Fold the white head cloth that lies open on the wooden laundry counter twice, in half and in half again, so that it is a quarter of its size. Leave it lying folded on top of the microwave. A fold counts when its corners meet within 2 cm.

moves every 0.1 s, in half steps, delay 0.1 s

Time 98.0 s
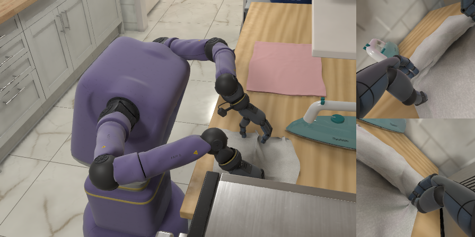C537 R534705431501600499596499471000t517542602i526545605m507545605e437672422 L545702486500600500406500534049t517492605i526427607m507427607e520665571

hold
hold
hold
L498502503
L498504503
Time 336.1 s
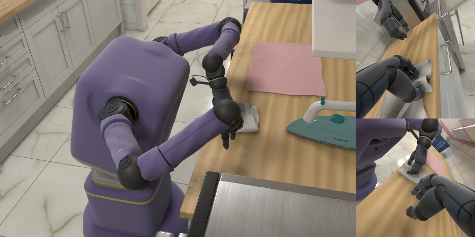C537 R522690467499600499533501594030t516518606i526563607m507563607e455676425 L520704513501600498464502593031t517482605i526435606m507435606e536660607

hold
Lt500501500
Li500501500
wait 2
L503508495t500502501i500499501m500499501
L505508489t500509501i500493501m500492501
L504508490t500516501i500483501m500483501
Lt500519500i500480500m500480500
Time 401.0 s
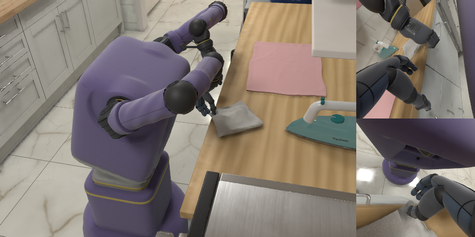C537 R511707528533586462444551565023t517521606i526560607m507560607e486644466 L515696572508599507452498588075t517505606i526415607m507415607e527662660

Rt500505499i500497499
Rt500501500i500498500
Rt500504499i500497499m500499499
R498498499t500498500i500501500m500501500
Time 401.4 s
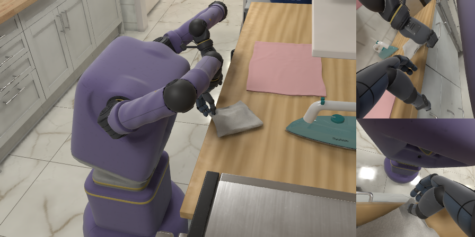C537 R512707527532587462444550566016t517525605i526557606m507557606e486644465 L515696572508599507452498588075t517505606i526415607m507415607e528662660

Ri500500501m500500501
R502498497503500502500t500498501i500501501m500501501
R505496496507500504500
R505492496512502510500t500504500i500497499m500498499
R503490495520502517500i500496500m500496500e504530472
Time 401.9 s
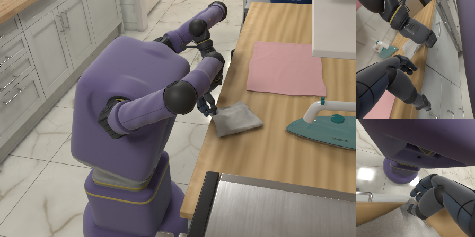C537 R513706527530589465442546567018t517524605i526557607m507557607e487646463 L515696572508599507452498588075t517505606i526415607m507415607e527662660

R502490494527504522500i500496499m500498499e503536466
R504490493528504523500t500503500i500496500m500496500e504540467
R504490493528504523500i500498499m500499499e507544471
R503492495528504523500t501507498i500495498m500497499e503546469
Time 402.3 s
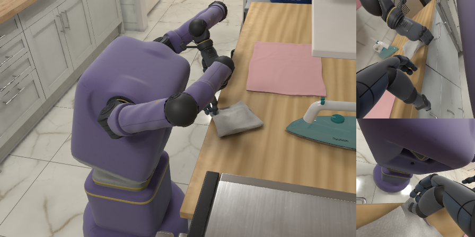C537 R514705526516597480439526575010t517527605i526553606m507553606e487652457 L515696572508599507452498588075t517505606i526415607m507415607e527662660

R503492495528504523500t501513496i500491497m500496499e506546475
R503494495525502521500t501512496i500491497m500496499e505538482
R499496497516500512500
Rt501506498i500494498m500498500
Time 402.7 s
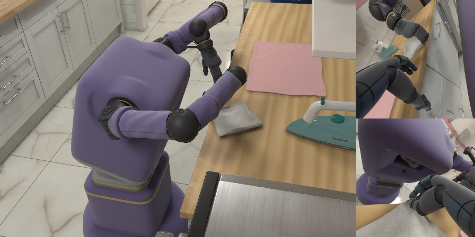C537 R514704525498600502439498579000t517536603i526548605m507548605e487661451 L516696572508599507452498588075t517505606i526415607m507415607e527662660

Rt501505498i500495498m500499500
Rt501504499i500496499
R498498499502500501500t500501500i500498499
R501498498512500508500t500500501i500499500m500501501e510540492
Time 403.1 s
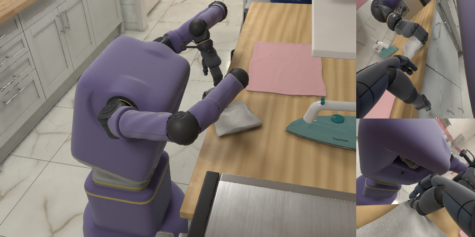C537 R514704526498600503439496579000t517536603i526548605m507548605e487662451 L515696572508599507452498588075t517505606i526415607m507415607e527662660

R503498495523500517500t500499501e514576483
R504502493528500523500t500498501i500500501e516588486
R503502495527500522500e511584490
R502500497517500514500
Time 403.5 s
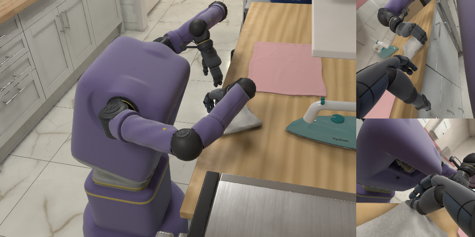C537 R515704525483596522441472576000t517535604i526549606m507549606e490679448 L516696572508599507452498588075t517505606i526415607m507415607e528662660

Rt500498501
Rt500497501
hold
hold
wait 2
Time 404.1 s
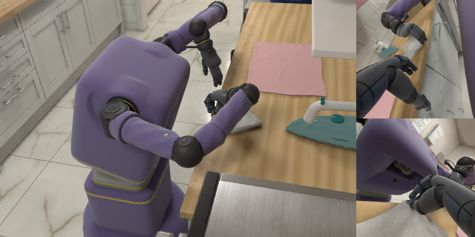C537 R515704525481595525442469575000t517534605i526549606m507549606e490681448 L515696572508599507452498588075t517505606i526415607m507415607e528662660

hold
hold
R497500501
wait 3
R502502501
R508502498
R512502496
R518502495
R518504495
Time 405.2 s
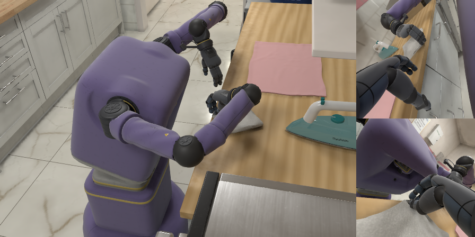C537 R517704525481595525442469575000t517535604i526549606m507549606e491681449 L515696572508599507452498588075t517505606i526415607m507415607e528662660

R514504497
R508504498
hold
hold
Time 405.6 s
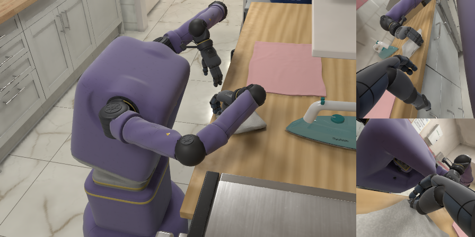C537 R520705524481595525442469575000t518536604i526549606m507549606e492681450 L515696572508599507452498588075t517505606i526415607m507415607e528662660

hold
R495494504462500471500t499495501i500499500
R494492506428500445500t499493501i500502500m500502500
R494490506432502447500t500488501i500508500m500508500e496400533
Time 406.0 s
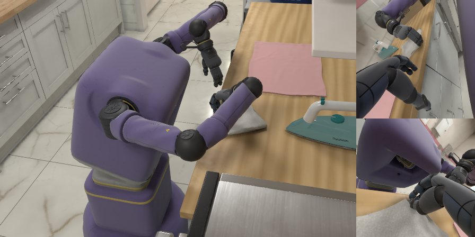C537 R520704523495600506439492579000t517533605i526549606m507549606e492677451 L516696572508599507452498588075t517505606i526415607m507415607e528662660

R500490500451504462500t500489501i500510500m500510500
R499492497473502478500
R498496499
hold
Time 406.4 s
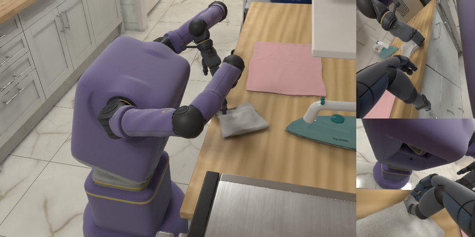C537 R521703523518595476443530576021t517522606i526559606m507559606e491661457 L515696572508599507452498588075t517505606i526415607m507415607e528662660

hold
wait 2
R500496496
R503494492
R503494492
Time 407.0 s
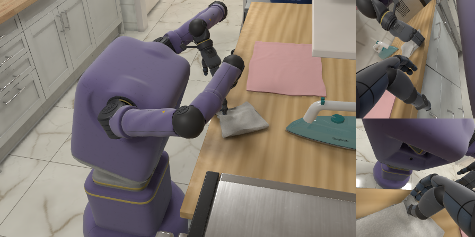C537 R522703522518595476443530576022t517521606i526559606m507559606e491661457 L515696572508599507452498588075t517505606i526415607m507415607e528662660

R504494493
R503494492
R501496491
hold
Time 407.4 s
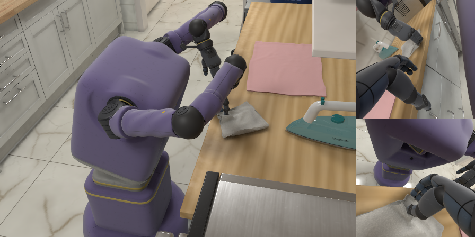C537 R523702521518595476443530576022t517521606i526559606m507559606e491661456 L515696572508599507452498588075t517505606i526415607m507415607e528662660

hold
hold
hold
Re496488502
Re487464509 Le503506499
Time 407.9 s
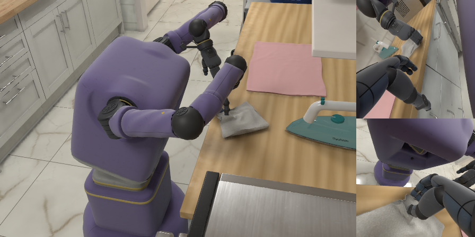C537 R523702520518595476443530576022t517521606i526559606m507559606e491661456 L515696572508599507452498588075t517505606i526415607m507415607e528662660

Re479448510
Re480448516
R499498502e480448520
Re479448525
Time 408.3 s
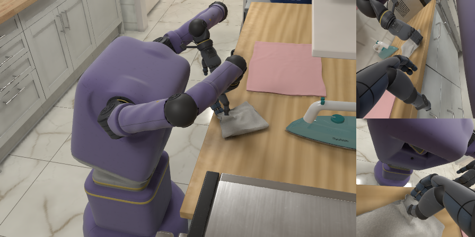C537 R523702520518595476443530576022t517521606i526559606m507559606e485648459 L515696572508599507452498588075t517505606i526415607m507415607e528663660

Re480452528
R497498501e480456528
Re481456533
Re482458539
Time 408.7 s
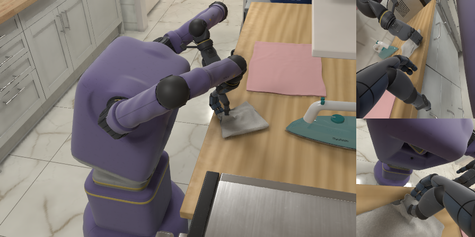C537 R523702520518595476443530576022t517521606i526559606m507559606e480637465 L515696572508599507452498588075t517505606i526415607m507415607e528662659

R497498501e483462541
Re485466542
hold
Re500494512
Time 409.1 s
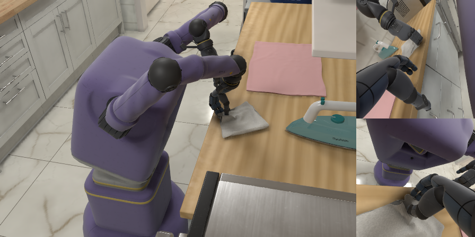C537 R523702520518595476443530576022t517521606i526559606m507559606e477630472 L515696572508599507452498588075t517505606i526415607m507415607e528663660

hold
hold
R499498497
R502500494e511514490
R503500492e512518484
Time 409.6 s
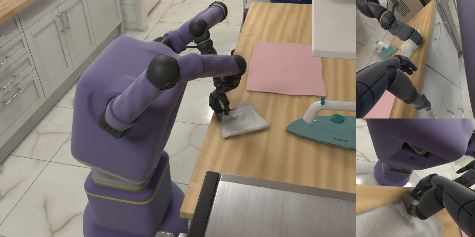C537 R523702520518595476443530576022t517521606i526559606m507559606e476629473 L515696572508599507452498588075t517505606i526415607m507415607e528663660

R501502491e512518484
R499502494e510514488
R498504496e514516490
hold
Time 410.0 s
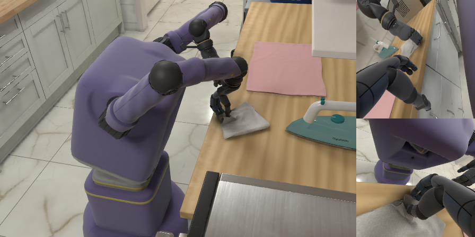C537 R524703518518595476443530576022t517521606i526559606m507559606e477632470 L515696572508599507452498588075t517505606i526415607m507415607e528663660

hold
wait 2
R498502499
R498504499
R498506499
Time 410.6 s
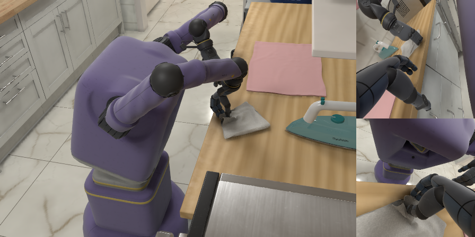C537 R524703518518595476443530576022t517521606i526559606m507559606e478633469 L515696572508599507452498588075t517505606i526415607m507415607e528663660

R498506499m500501501
R498508499
hold
Rm500503502
Rm500504502
hold
Rm500505502
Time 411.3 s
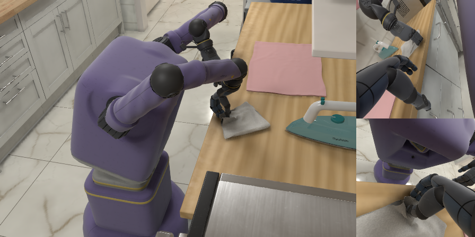C537 R524704519518595477443530576020t517521606i526557606m507557606e478633469 L515696572508599507452498588075t517505606i526415607m507415607e528663660

hold
R498496499m500506503
R498494499496500500500
R497492501t500491500i500510501m500515502e508508498
R496486500499500502500i500509500m500516501e509514489
R497484498503502502500t500490500i500509500m500515500e509516487
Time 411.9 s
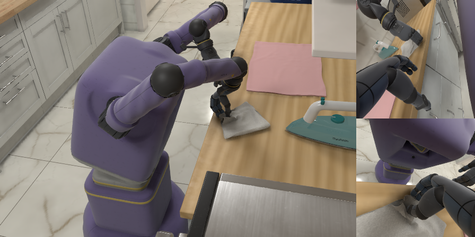C537 R524703519518595475443531576026t517520606i526562607m507562607e478634469 L515696572508599507452498588075t517505606i526415607m507415607e528663660

R498486499505500503500t500487500i500511499m500515499e509516487
R498492499505500503500t500489500m500509499e509514489
Rm500505499e508510495
hold
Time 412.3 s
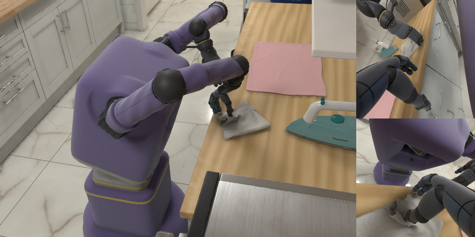C537 R524701518516596478442527577058t516505606i526578607m507578607e479636465 L515696572508599507452498588075t517505606i526415607m507415607e528663660

hold
hold
hold
R496486500
R496474500e503506495
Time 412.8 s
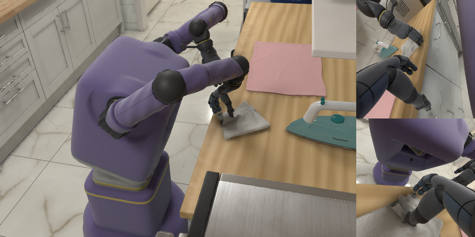C537 R524701519516596478442527577060t516502606i526578607m507578607e479637465 L515696572508599507452498588075t517505606i526415607m507415607e528663660

R497468501e508512491
R498470499e510514492
R498482499e509512496
R498494499
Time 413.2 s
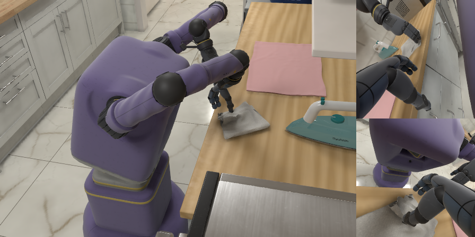C537 R523695518516596478442527577060t516502606i526578607m507578607e480638463 L515696572508599507452498588075t517505606i526415607m507415607e528663660

hold
hold
R491502504511498509500t500504500i500495500m500495500e514526485
R486508508523498517500t500510500i500489500m500489500e525552468
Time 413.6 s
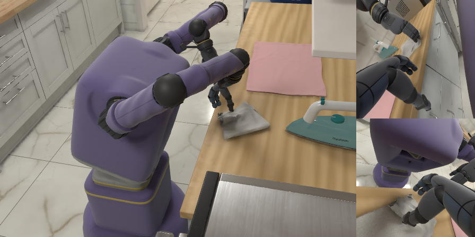C537 R523694518516596478442527577060t516502606i526578607m507578607e480638463 L515696572508599507452498588075t517505606i526415607m507415607e528663660

R484512506529500521500t500502500i500498500m500499500e527566461
R484512506529498521500t500507500i500496500m500498500e525568464
R484516506526498519500t500507500i500495500m500495500e523564472
R487520506521498516500t500510500i500490500m500490500e522562476
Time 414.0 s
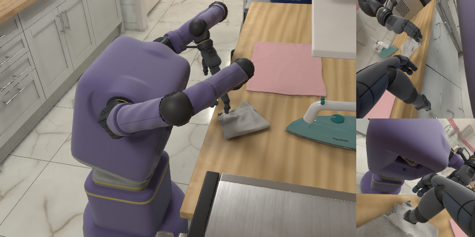C537 R520698521500600500439500579048t517509606i526572607m507572607e485653454 L515696572508599507452498588075t517505606i526415607m507415607e528663660

R490524505512500510500t500502500i500497500m500498500e517552485
R493524503505500503500t501508498i500493498m500496499e513538491
R496514502502500501500t500500499i500498500m500499500
Rt500505499i500494499m500496499
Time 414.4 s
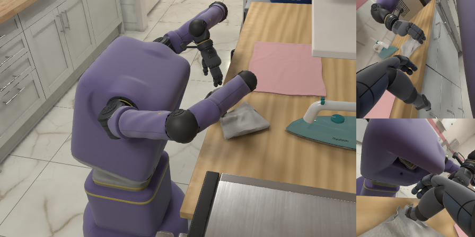C537 R518703522494599508439490579032t517517605i526565606m507565606e487661451 L515696572508599507452498588075t517505606i526415607m507415607e528662660

Rt500500501i500498501m500498501
Rt500504500i500497500m500499500
Rt500499500i500500501
Rt500499500
R498500499
hold
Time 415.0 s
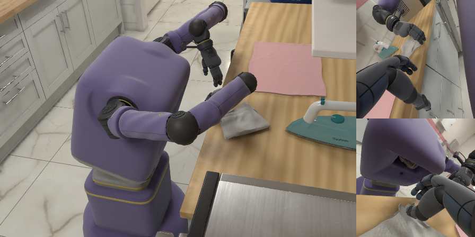C537 R518703522494599508439490579028t517519605i526562607m507562607e487661451 L515696572508599507452498588075t517505606i526415607m507415607e528663660

R497500501
R496500502
R492500502
R485500502
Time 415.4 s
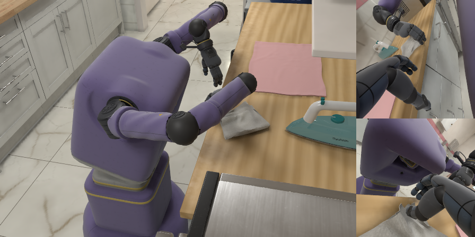C537 R518704522494599508439490579028t517518605i526562607m507562607e487662451 L515696572508599507452498588075t517505606i526415607m507415607e528663660

R478500505
R474500507
R477500507
R481500504
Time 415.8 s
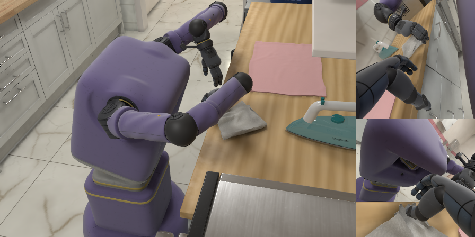C537 R514704523494599508439490579029t517518605i526562607m507562607e486662450 L515696572508599507452498588075t517505606i526415607m507415607e528663660

hold
hold
Rt500499501
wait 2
R494502501488500490500e505496508
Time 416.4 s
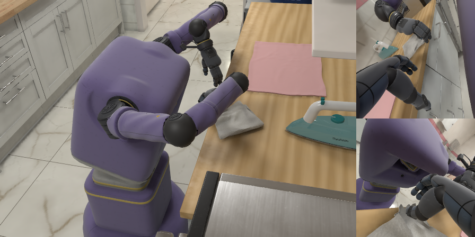C537 R512704524494599508439490579029t516518606i526562607m507562607e485661449 L515696572508599507452498588075t517505606i526415607m507415607e528663660

R493504503476500482500
R494506506472500477500t501499500e503474518
R495506504470500476500
R495508504470500476500
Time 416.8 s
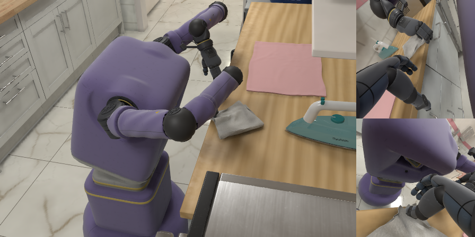C537 R512705524507599490439512578029t516518606i526562607m507562607e485655453 L515696572508599507452498588075t517505606i526415607m507415607e528663660

R496508502472500477500t501502500i500499500
R497504501479500482500t500507499i500497499m500498500
R499500497488500490500t500505500i500496500m500496500
R500496496t500505499i500497500m500498500
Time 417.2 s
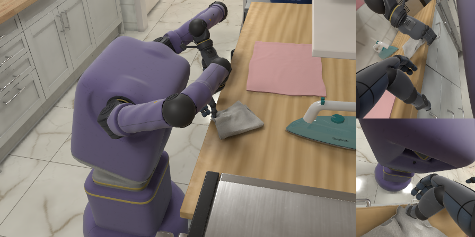C537 R512706524522594472442535574025t517520606i526561606m507561606e485649457 L515696572508599507452498588075t517505606i526415607m507415607e528663660

R500496496503500502500t500503500i500496500m500496500
R502492494514500511500t500503499i500498499m500499499
R503490492525500521500t500507498i500495498m500498499
R504490493528500523500t500500499i500499500m500500501e504540474
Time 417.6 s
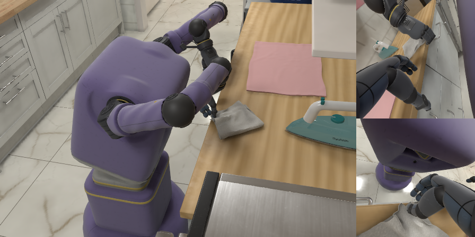C537 R512706523517596478441528576018t517524605i526557606m507557606e485654454 L515696572508599507452498588075t517505606i526415607m507415607e528663660

R504490493529500521500t500503499i500497499m500499500e502538475
R503492492526500519500t500500501i500498501m500498501e503536481
R503494492521500516500i500496500m500496500
R502496497512500510500t500501501
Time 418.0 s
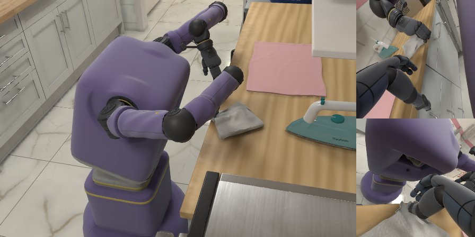C537 R513704522501600498439502579013t517527605i526555606m507555606e485661449 L515696572508599507452498588075t517505606i526415607m507415607e528662660

R498498499i500499500m500499500
Rt500507498i500496498m500498499
Rt501512496i500492497m500496499
Rt501513496i500491497m500495499
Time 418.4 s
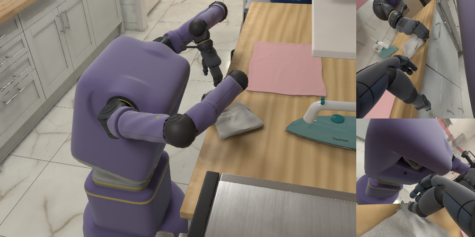C537 R513704522498600502439497579006t517530605i526552605m507552605e485662449 L515696572508599507452498588075t517505606i526415607m507415607e528662660

hold
Ri500495498
Rt500503499
R497496501496500495500t500501500i500497499
R500490500475500479500t500499501i500499500m500501501
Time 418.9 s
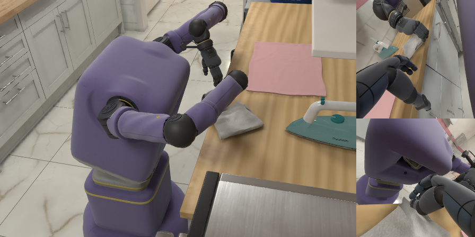C537 R513704522498600502439498579000t517537603i526548605m507548605e485662449 L515696572508599507452498588075t517505606i526415607m507415607e528662660

R501484498454500464500t500492502i500504501m500505501
R500480496453500463500t499489502i500508501m500508501e489428540
R500484493464502470500t499489502i500507501m500507501e486440536
R499490494480502483500e494472520
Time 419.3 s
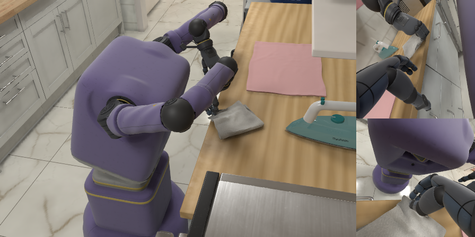C537 R514701520521594473442535574009t517529605i526553606m507553606e483647456 L515696572508599507452498588075t517505606i526415607m507415607e528663660

Re503498507
hold
hold
R500496496
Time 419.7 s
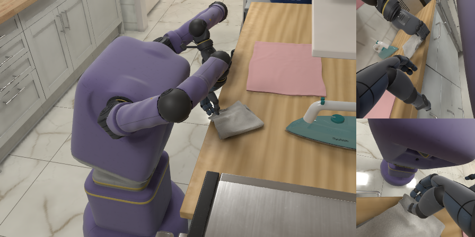C537 R515701520525591467445541572016t516524606i526556606m507556606e482646457 L515696572508599507452498588075t517505606i526415607m507415607e528663659

R503496492
R503500492
R501502491
R500504493
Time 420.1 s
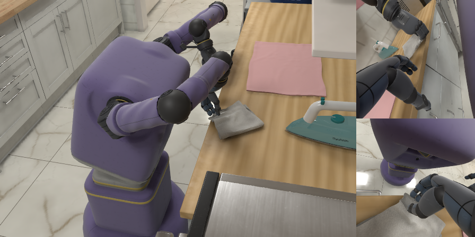C537 R515701518525591468445541572016t516524606i526556606m507556606e482647456 L515696572508599507452498588075t517505606i526415607m507415607e528663660

R498506496
R498506499
R498506499
hold
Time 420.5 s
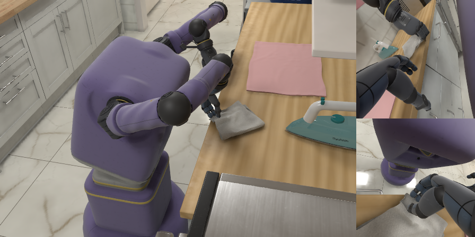C537 R516702517526591468445541572016t516524606i526556606m507556606e482648455 L515696572508599507452498588075t517505606i526415607m507415607e528663660

hold
hold
R497500501
R497504501
R497506501
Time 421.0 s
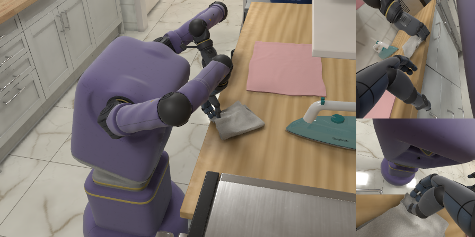C537 R516703517526591468445541572016t516524606i526556606m507556606e482648455 L515696572508599507452498588075t517505606i526415607m507415607e528663660

R498506499
R498506499
R498506499m500502501
hold
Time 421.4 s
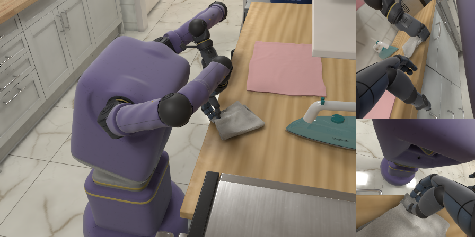C537 R515704518526591468445541572014t516524606i526554605m507554605e483649455 L515696572508599507452498588075t517505606i526415607m507415607e528663660

Rm500504502
Rm500505502
hold
Rm500506503
R499508497
R499510497m500507503
R501512498m500508503
R502514497m500509503
R500514496m500510504
R500514496i500505502m500511504
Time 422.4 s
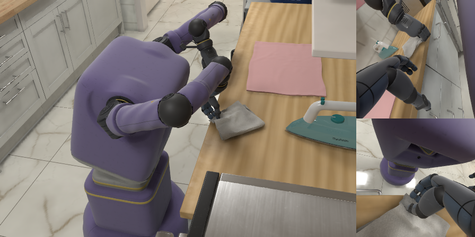C537 R515704518526591469445541573012t516524606i526552605m507552605e483649455 L515696572508599507452498588075t517505606i526415607m507415607e528663660

Rm500512505
Ri500507503m500514505
Rm500515505
Ri500508503
Ri500509504m500516506
R498498499500500500500i500510504m500517506
R499500497497500501500i500511504m500518505
R502498494494500501500i500509502m500516504
